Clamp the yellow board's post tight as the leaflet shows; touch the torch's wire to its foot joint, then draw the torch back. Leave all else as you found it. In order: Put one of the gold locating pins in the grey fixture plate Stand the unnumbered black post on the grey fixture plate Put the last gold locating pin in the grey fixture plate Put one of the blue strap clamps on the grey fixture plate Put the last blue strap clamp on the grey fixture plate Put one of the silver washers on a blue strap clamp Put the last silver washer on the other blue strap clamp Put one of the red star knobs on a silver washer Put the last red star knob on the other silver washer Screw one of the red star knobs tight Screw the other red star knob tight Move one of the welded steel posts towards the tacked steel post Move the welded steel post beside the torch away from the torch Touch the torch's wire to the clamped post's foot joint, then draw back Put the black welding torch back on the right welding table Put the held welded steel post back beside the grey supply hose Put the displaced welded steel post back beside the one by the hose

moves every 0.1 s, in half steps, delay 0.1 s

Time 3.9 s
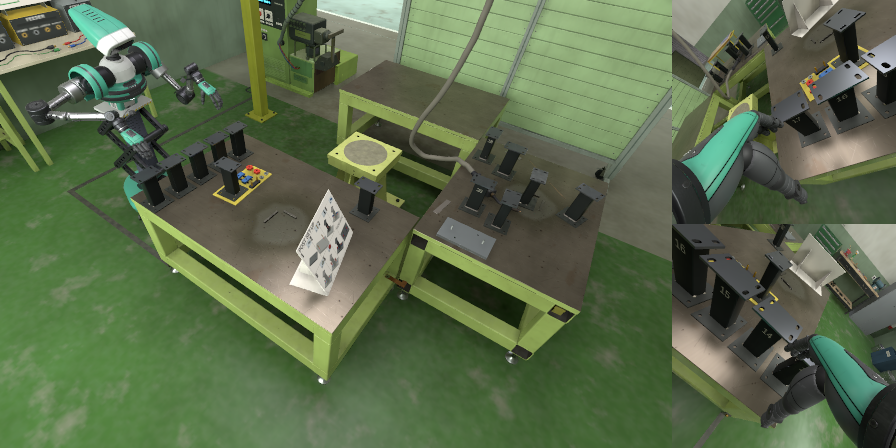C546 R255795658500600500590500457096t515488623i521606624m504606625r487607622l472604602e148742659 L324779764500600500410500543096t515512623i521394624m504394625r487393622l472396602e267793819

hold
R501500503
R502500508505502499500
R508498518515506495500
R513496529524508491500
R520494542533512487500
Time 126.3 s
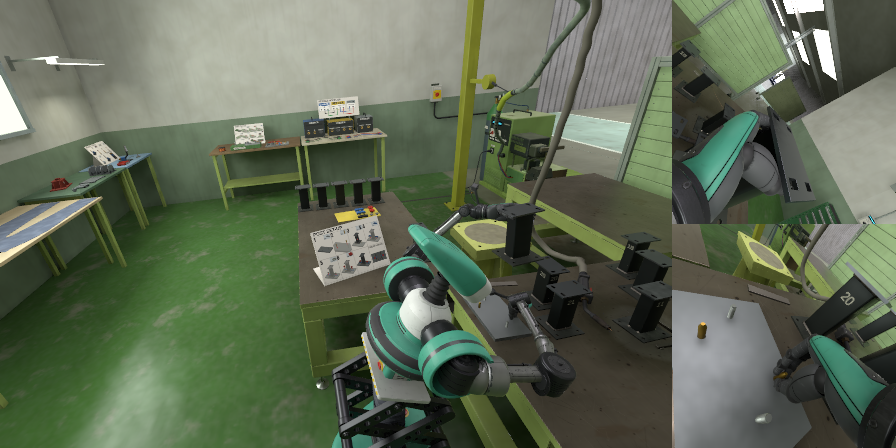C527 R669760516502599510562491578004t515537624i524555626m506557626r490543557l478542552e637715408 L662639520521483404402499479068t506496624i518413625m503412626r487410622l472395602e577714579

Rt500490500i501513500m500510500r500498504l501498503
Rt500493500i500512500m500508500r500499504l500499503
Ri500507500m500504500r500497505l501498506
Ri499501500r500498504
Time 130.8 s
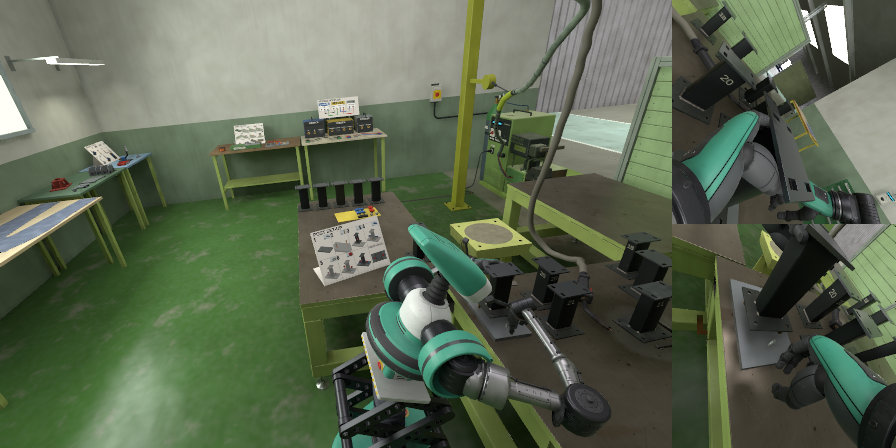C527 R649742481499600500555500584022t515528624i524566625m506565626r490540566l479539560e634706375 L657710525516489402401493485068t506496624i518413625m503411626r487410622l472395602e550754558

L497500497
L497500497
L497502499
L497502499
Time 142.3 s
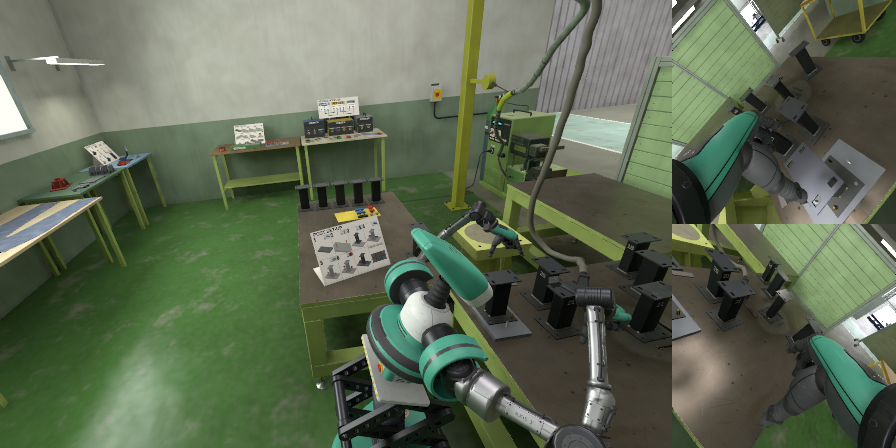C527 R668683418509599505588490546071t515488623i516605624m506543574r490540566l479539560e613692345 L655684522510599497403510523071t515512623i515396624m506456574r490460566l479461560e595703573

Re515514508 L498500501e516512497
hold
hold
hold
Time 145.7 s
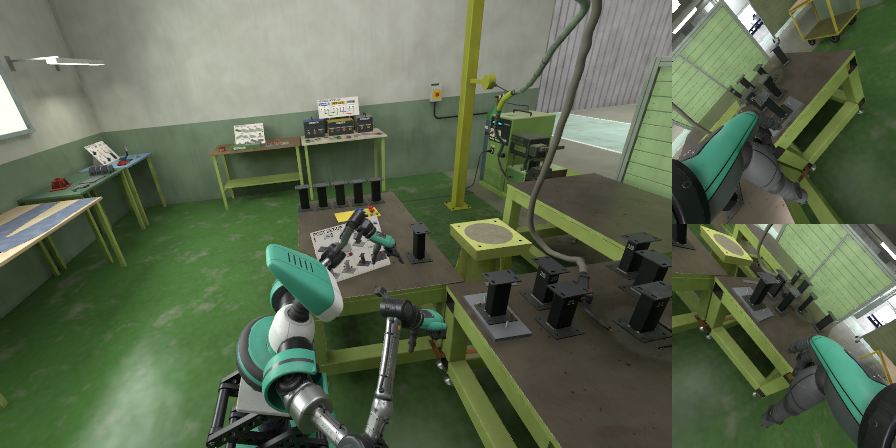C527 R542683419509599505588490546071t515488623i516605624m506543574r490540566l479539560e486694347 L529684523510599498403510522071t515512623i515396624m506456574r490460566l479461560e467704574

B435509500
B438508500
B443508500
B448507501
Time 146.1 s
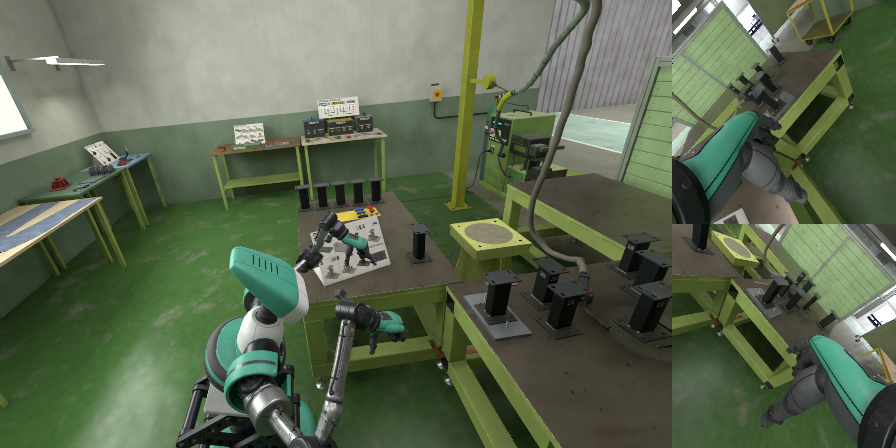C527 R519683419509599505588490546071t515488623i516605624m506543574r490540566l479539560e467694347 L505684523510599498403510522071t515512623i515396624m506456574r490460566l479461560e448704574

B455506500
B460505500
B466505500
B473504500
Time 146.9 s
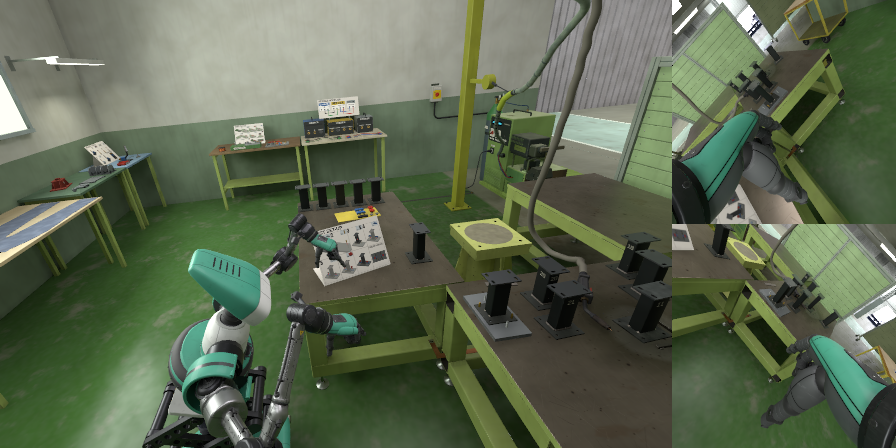C527 R490683420509599505588490546071t515488623i516605624m506543574r490540566l479539560e438694347 L477684524510599498403511522071t515512623i515396624m506456574r490460566l479461560e419704575

B500505500
B501510500
B501515500
B501521500
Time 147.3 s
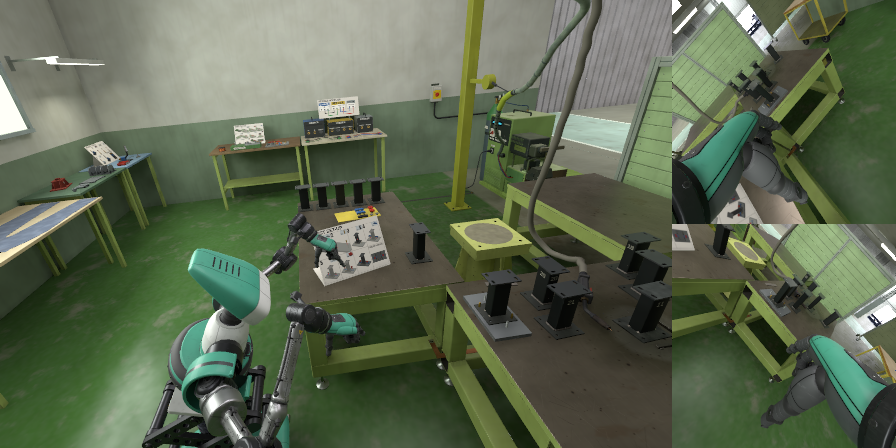C527 R490684422509599505588490546071t515488623i516605624m506543574r490540566l479539560e438694351 L477684526510599498403510522071t515512623i515396624m506456574r490460566l479461560e419704578

B501526500
B501530500
B501534499
B502539499
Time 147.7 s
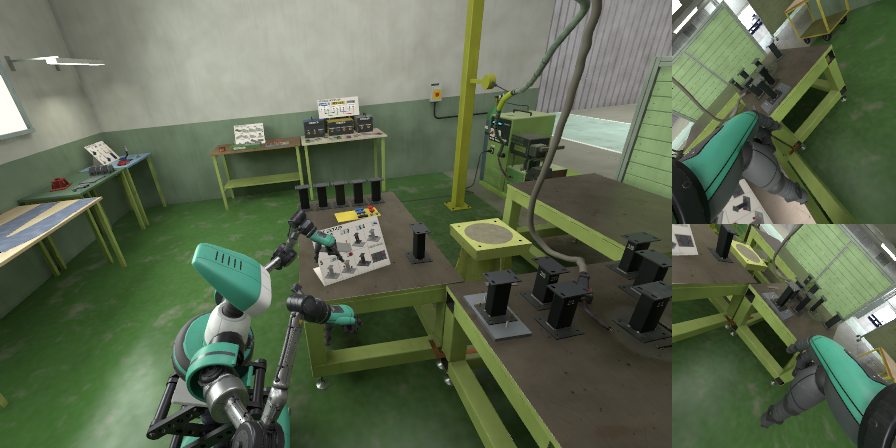C527 R489684433509599505588490546071t515488623i516605624m506543574r490540566l479539560e436694362 L476684537510599498403510522071t515512623i515396624m506456574r490460566l479461560e417704589

B502544499
B502548500
B501552500
B502556499
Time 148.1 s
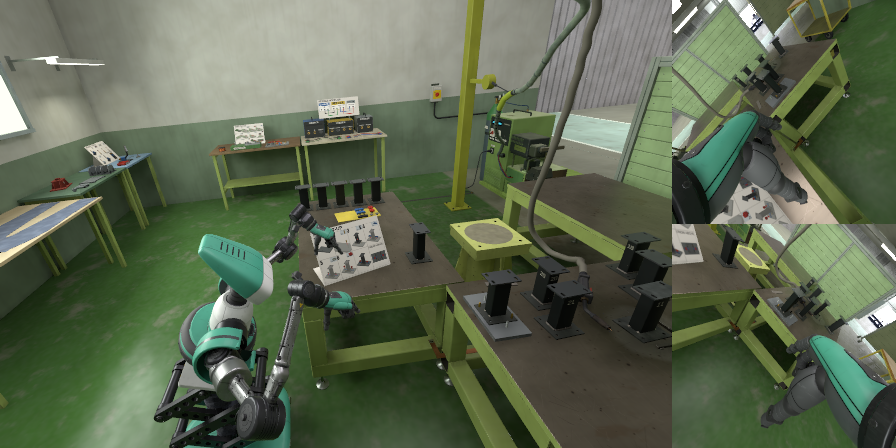C527 R488684448509599505588490546071t515488623i516605624m506543574r490540566l479539560e435694376 L475684552510599498403510523071t515512623i515396624m506456574r490460566l479461560e417704603

B502560499
B502563499
B502566499
B503569499
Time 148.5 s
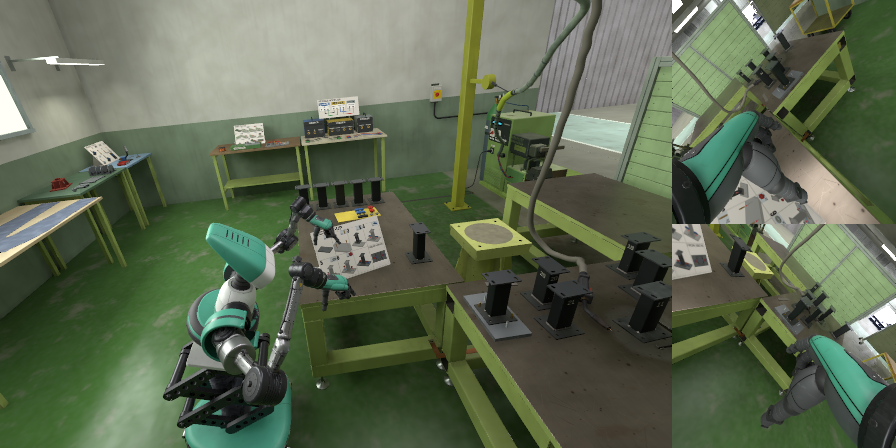C527 R486684471509599505588490546071t515488623i516605624m506543574r490540566l479539560e433694399 L472684575510599498403510523071t515512623i515396624m506456574r490460566l479461560e414704626

B503572499
B502574499
B502576499
B502578500
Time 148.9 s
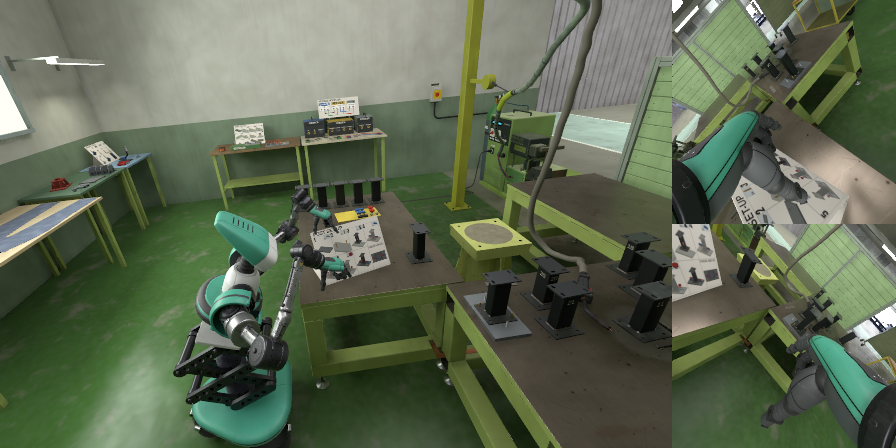C527 R483684499509599505589490545071t515488623i516605624m506543574r490540566l479539560e430694427 L470684603510599498403510523071t515512623i515396624m506456574r490460566l479461560e412704654

B503579499
B503580499
B503581499
B503582499
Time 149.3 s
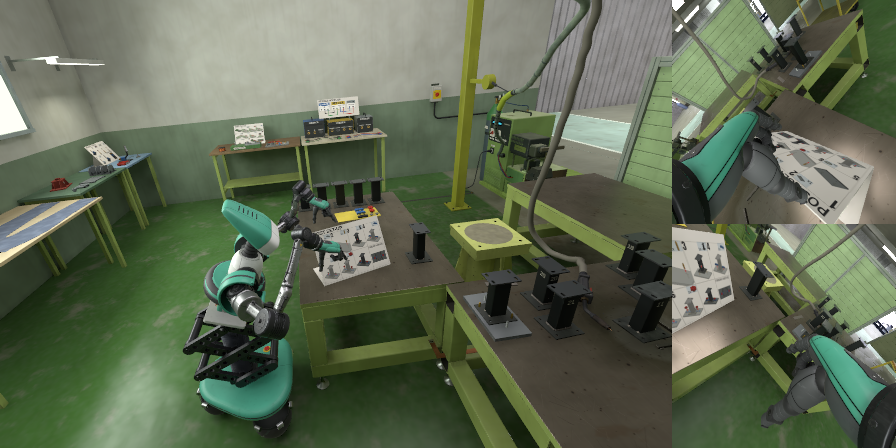C527 R480684534509599505589490545071t515488623i516605624m506543574r490540566l479539560e426694467 L467684639510599498403510523071t515512623i515396624m506456574r490460566l479461560e409704694

B503582499
B503582499
B503581499
B503580499
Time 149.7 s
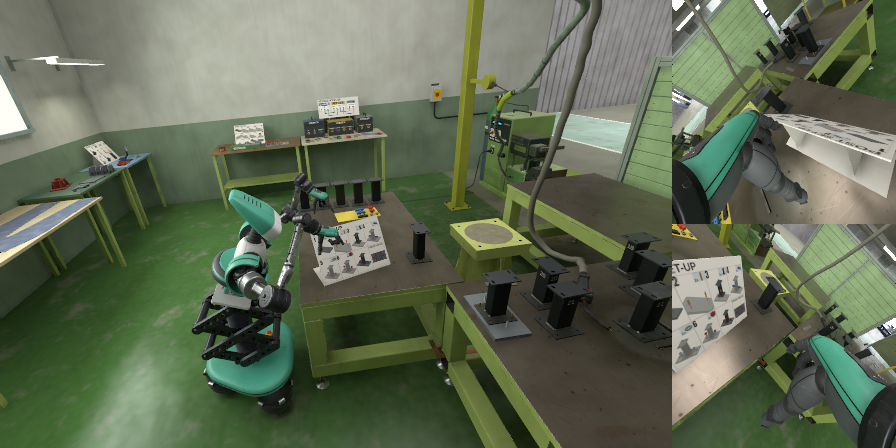C527 R477684563509599505589490545071t515488623i516605624m506543574r490540566l479539560e424694491 L465684667510599497403510523071t515512623i515396624m506456574r490460566l479461560e407704718

B502579499
B502578499
B503577499
B503575499
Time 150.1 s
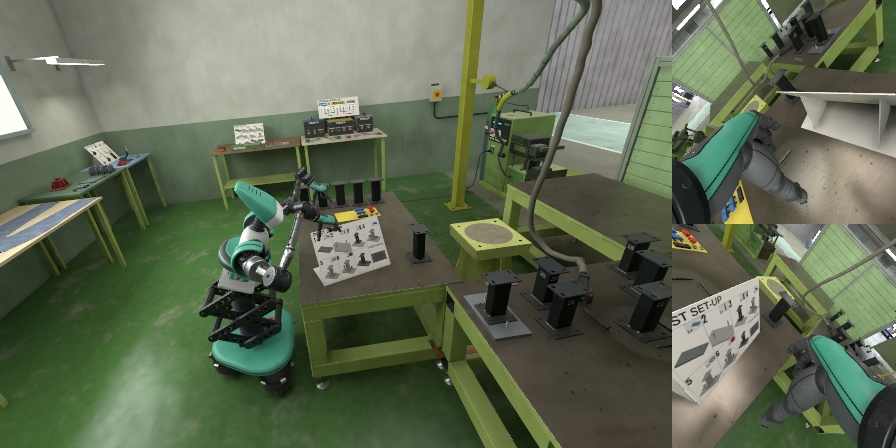C527 R474683598509599505589490545071t515488623i516605624m506543574r490540566l479539560e420694530 L462684702510599497403510524071t515512623i515396624m506456574r490460566l479461560e405704758

B503573499
B502570499
B502567499
B502563499
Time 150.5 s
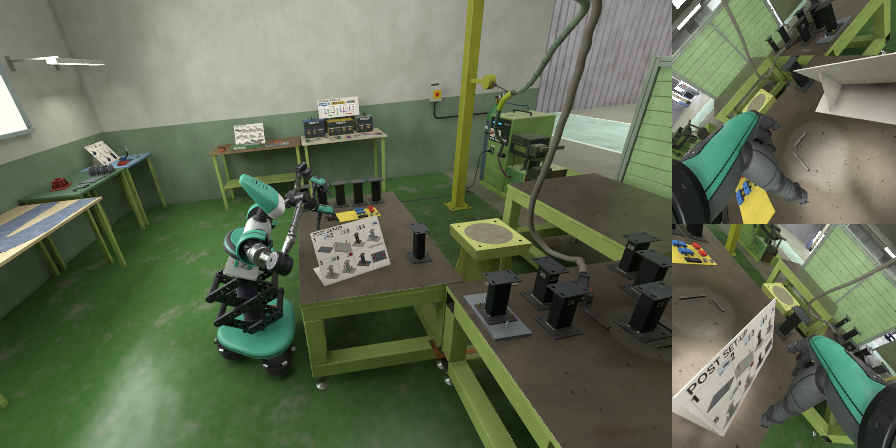C527 R472684623509599505589490544071t515488623i516605624m506543574r490540566l479539560e418694552 L460684728510599497403510524071t515512623i515396624m506456574r490460566l479461560e403704779

B502560500
B502557500
B502554499
B502550499
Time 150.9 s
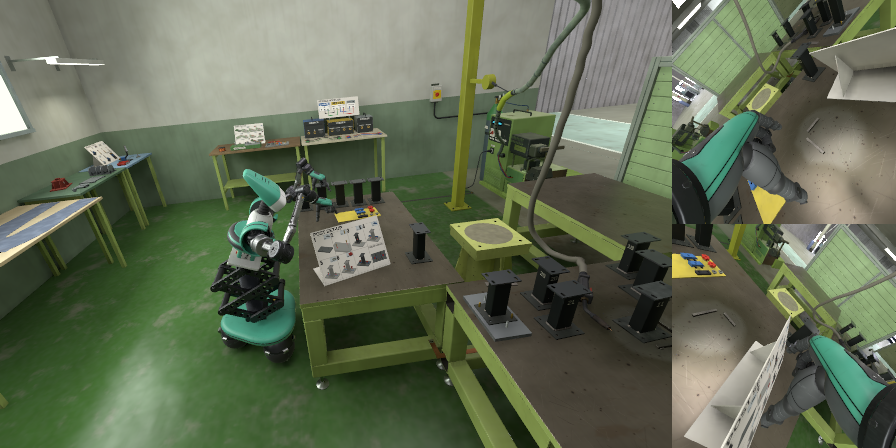C527 R470684650509599505589490544071t515488623i516605624m506543574r490540566l479539560e416694581 L458684755510599497404510524071t515512623i515396624m506456574r490460566l479461560e401704809

B501545499
B501541500
B501536500
B501532500
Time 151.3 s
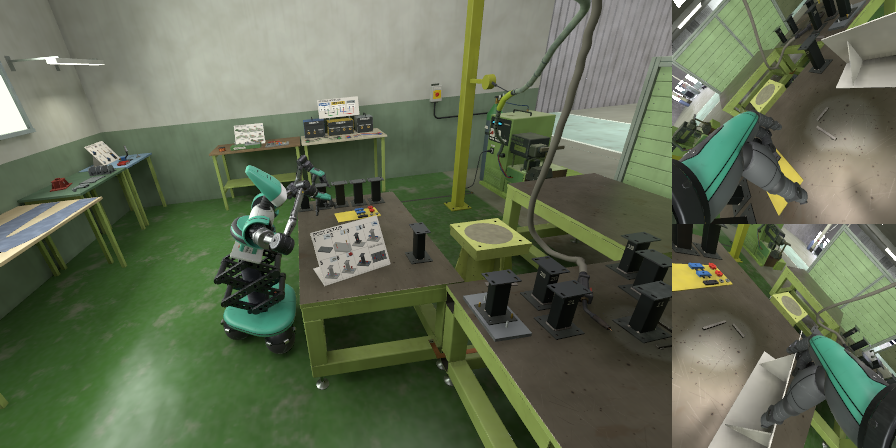C527 R468683668509599505589490544071t515488623i516605624m506543574r490540566l479539560e414694598 L457684772510599497404510524071t515512623i515396624m506456574r490460566l479461560e400704826

B501527500
B501522499
B501517500
B500512500
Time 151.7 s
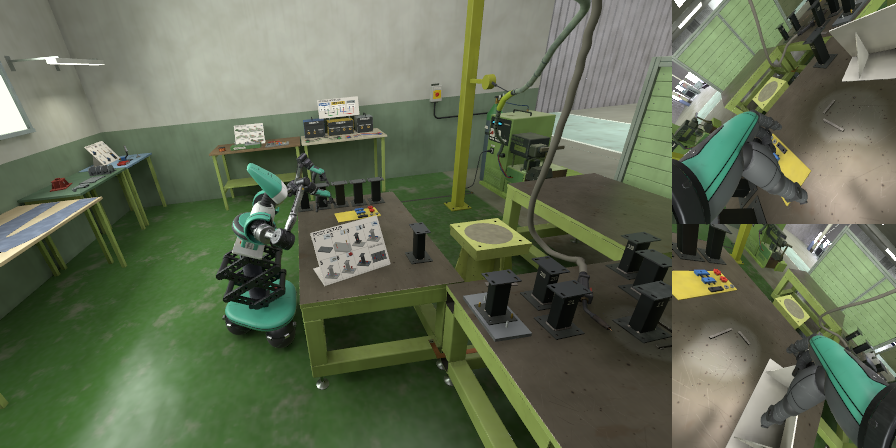C527 R468683677509599505589490544071t515488623i516605624m506543574r490540566l479539560e414694606 L456684782510599497404510524071t515512623i515396624m506456574r490460566l479461560e400704833

B500507500
hold
hold
hold
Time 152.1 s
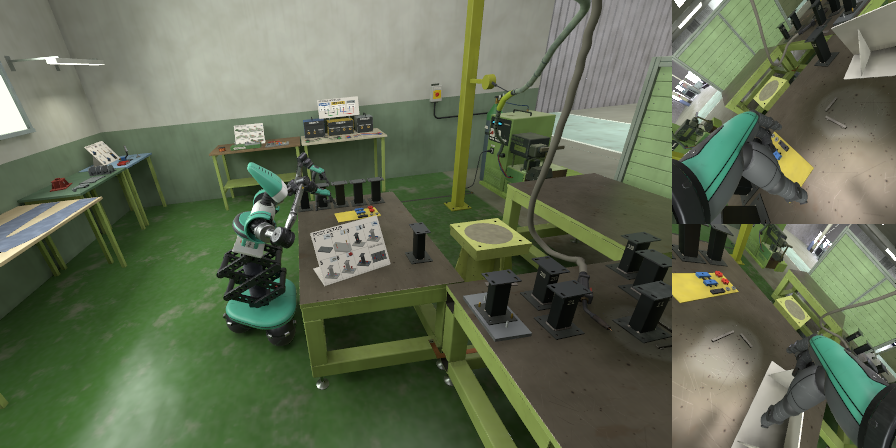C527 R467683680509599505589490544071t515488623i516605624m506543574r490540566l479539560e413694609 L456684785510599497404510524071t515512623i515396624m506456574r490460566l479461560e399704837

hold
hold
hold
hold
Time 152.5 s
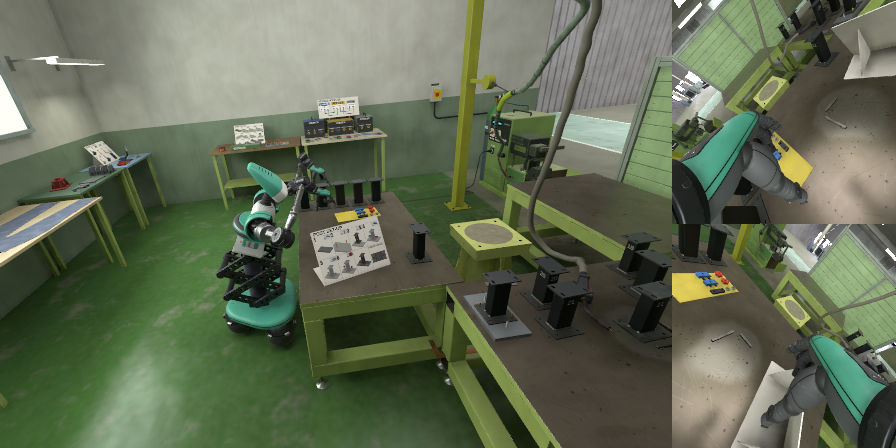C527 R467684680509599505589490544071t515488623i516605624m506543574r490540566l479539560e413694609 L456684785510599497404510524071t515512623i515396624m506456574r490460566l479461560e399704837

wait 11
L521520518495482497500t500494502i500502501e474502517
L545542540489462493500t500487502i500507501e456508527
L566560560484444490500t500483501i500512501
L577570567481436487500i500513500
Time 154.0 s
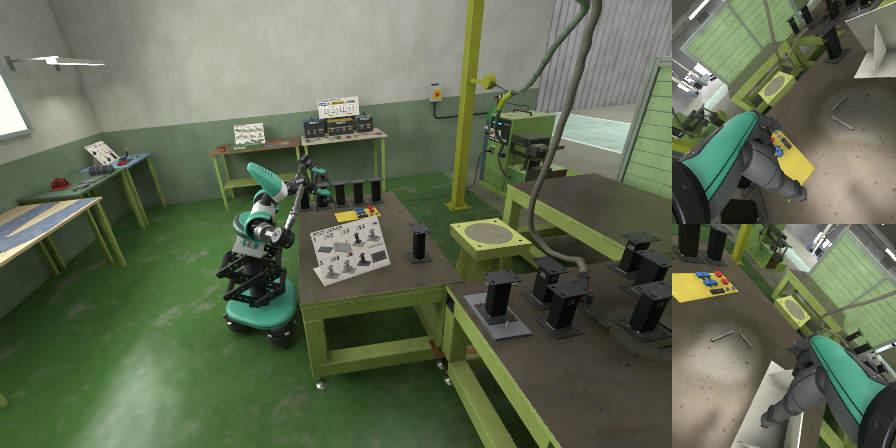C527 R467684680509599505589490544071t515488623i516605624m506543574r490540566l479539560e413694609 L462690790513599495401514508060t515504625i515401625m506456574r490460566l479461560e393706840

L581574572481430487500t500490500i500511500
L581576572481430487500t500489500i500512500
L581574572481428487500t500492500i500512500
L581574572482428485500i500510500
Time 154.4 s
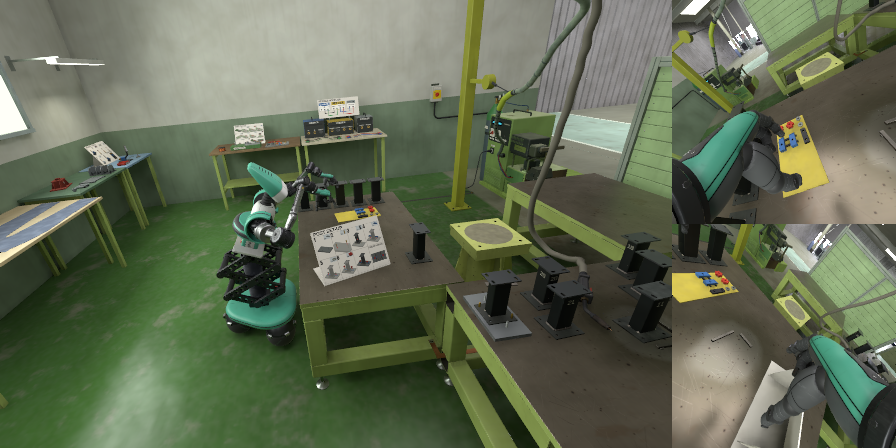C527 R467684680509599505589490544071t515488623i516605624m506543574r490540566l479539560e413694609 L476702802523597491408518466040t515491625i515415626m506456574r490460566l479461560e390711842

L580574570482428485500t500497500i500505500
L578576569483430487500t500497500e531526479
L578574569481430487500t500497500e541524472
L578572569481428487500t500501500i500501500e551524462
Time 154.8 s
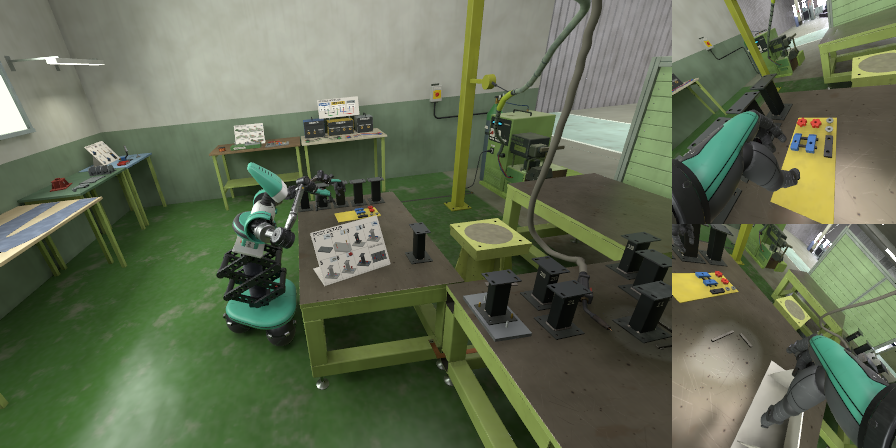C527 R467684680509599505589490544071t515488623i516605624m506543574r490540566l479539560e413694609 L495719818537593493441517421029t515485624i515424625m506456574r490460566l479461560e396718838

L578572569481428487500t500496499i500507499m500500499l500499499e560524451
L579572567483428487500t500498500i500501500m500501500l500499500e568524438
L576574563483428487500t500495500i500503500e572520426
L569578557483432487500t500500501i500497500m500500501
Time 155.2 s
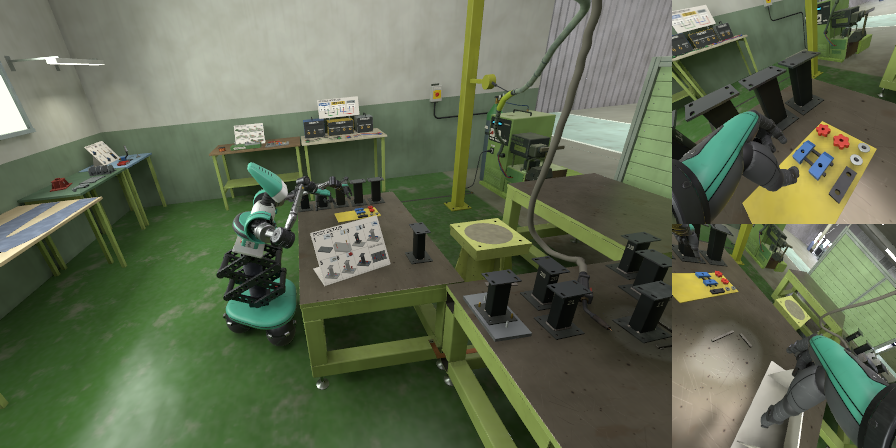C527 R467683680509599505589490544071t515488623i516605624m506543574r490540566l479539560e413694609 L509731830545589500480509402025t515482624i516428625m506456574r490460566l478461559e406721830

L555582545488448489500
L537582530494468494500t500501500
L520576516499484496500
L511562507
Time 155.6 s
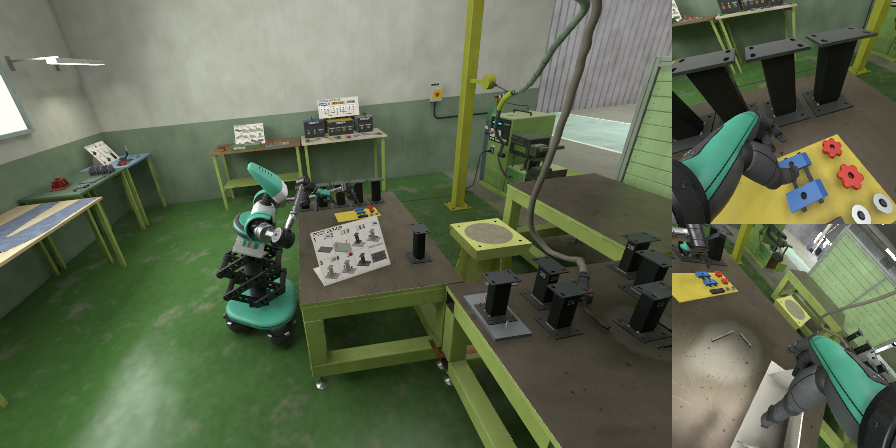C527 R468684680509599505589490544071t515488623i516605624m506543574r490540566l479539560e413694609 L520747840549587508516500401026t515482625i516425625m506457575r490460566l478460560e417723816

L504538501
hold
hold
hold
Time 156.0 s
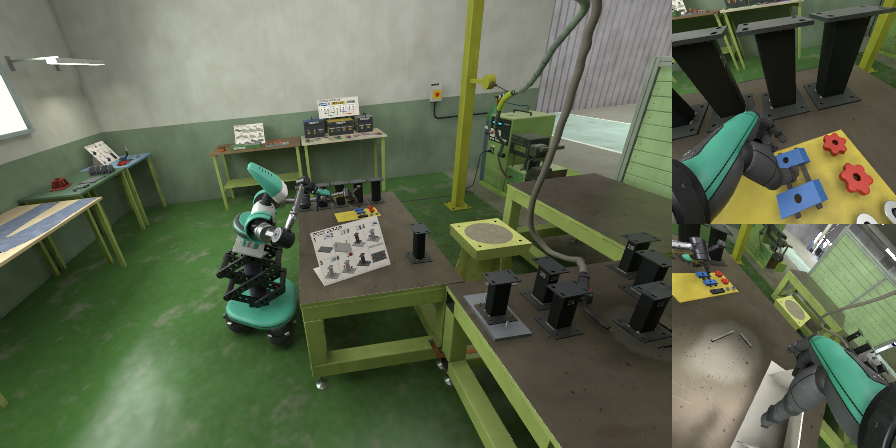C527 R468684680509599505589490544071t515488623i516605624m506543574r490540566l479539560e413694609 L522756841549586510519500402025t515482624i516425625m506457575r490460566l478460560e418726814

hold
L496512501498498501500
L494526500500496500500
L494530500
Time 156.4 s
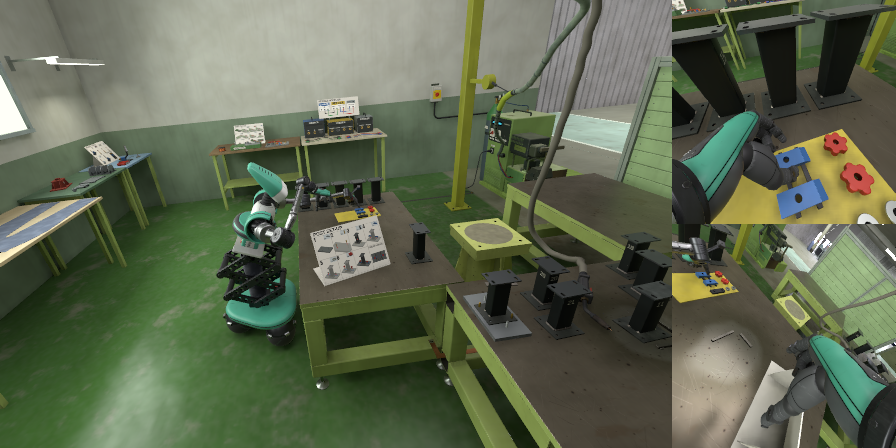C527 R467684680509599505589490544071t515488623i516605624m506543574r490540566l479539560e413694609 L521758841549586510520500402025t515482624i516425625m506457575r490460566l478460560e418727814

L496524499
L496518501
L498518501
L500512500
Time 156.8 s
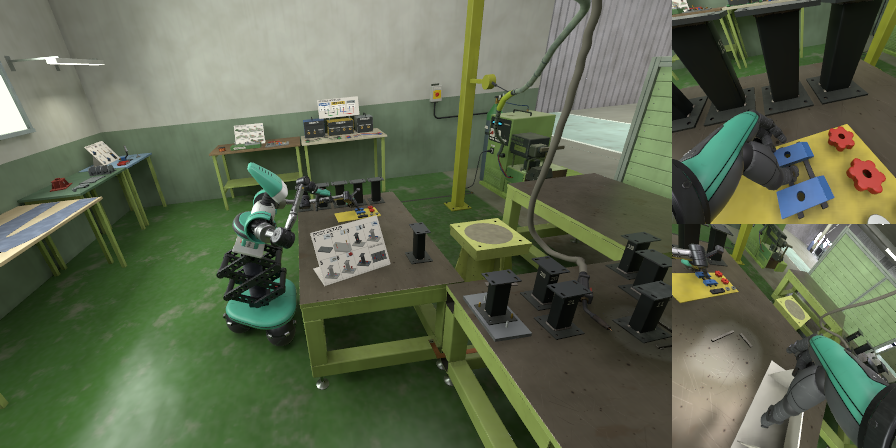C527 R467684680509599505589490544071t515488623i516605624m506543574r490540566l479539560e413694609 L521762841549586511521500402025t515482624i516425625m506457575r490460566l478460560e417729814

hold
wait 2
Lt500495500i500504500
hold
Lt500495500
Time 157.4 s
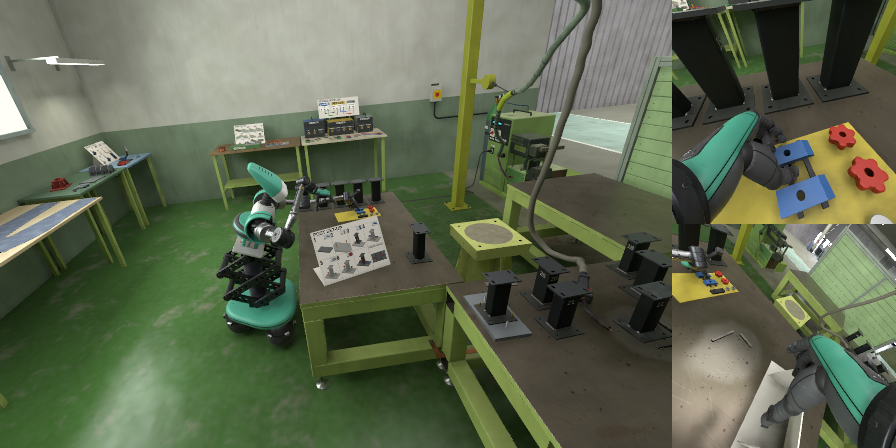C527 R467684680509599505589490544071t515488623i516605624m506543574r490540566l479539560e413694609 L521764841549586511521500402024t515481624i516426625m506457575r490460566l478460560e417729813

Lt500495500i500503500
Li499503500
Lt499496500i499504500
Lt500501500i500504500
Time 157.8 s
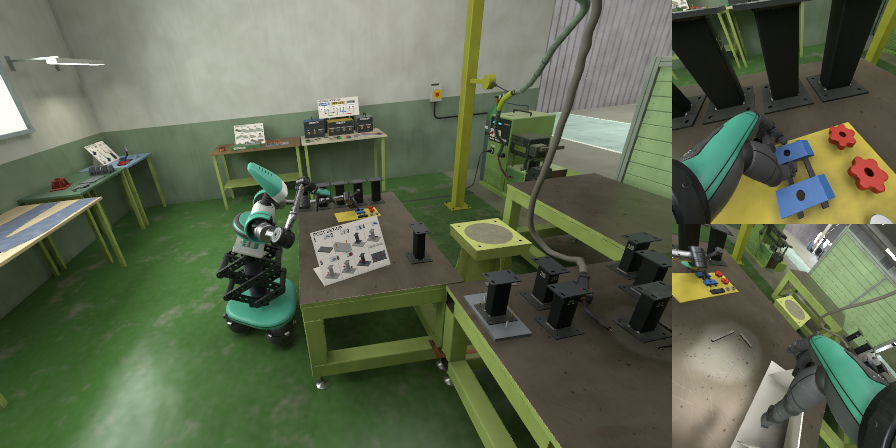C527 R467684680509599505589490544071t515488623i516605624m506543574r490540566l479539560e413694609 L521763841549586511521500402016t515475625i516430625m506457575r490460566l478460560e417729813

Li500504500
Li500504500
Lt500495499i500503499
Lt501486497i502511497m500500497r500499498l501500498
Lt502478494i503518494r500500497
